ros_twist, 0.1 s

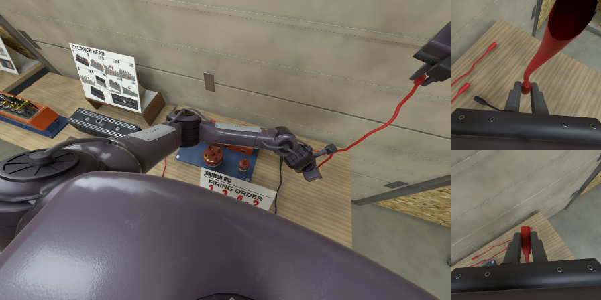R 603 -287 1387, 52 -21 -83, -42 -91 -4, 16. L 466 -215 1044, 33 -55 -77, -85 -52 0, 16. Base. Camera 117 23 1637, 44 18 -88, 38 -93 0

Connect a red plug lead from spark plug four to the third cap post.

right_twist: {linear: {x: -0.009, y: 0.043, z: -0.089}, angular: {x: 0.27, y: 0.41, z: -0.30}}
right_gripper: {position: 0.001}
left_twist: {linear: {x: -0.003, y: 0.105, z: 0.034}, angular: {x: 0.02, y: -0.01, z: 0.06}}
left_gripper: {position: 0.000}
cmd_vel: {linear: {x: 0.000, y: 0.000}, angular: {z: 0.00}}
